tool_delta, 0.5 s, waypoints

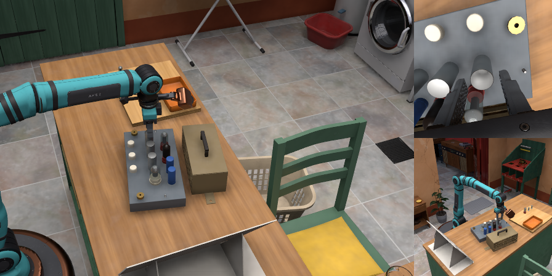R -148 1188 1330, 0 100 0, -18 0 98, 44. Base. Camera 1312, 4 67 74, 100 -5 0

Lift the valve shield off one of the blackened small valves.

R503499525 B500500500
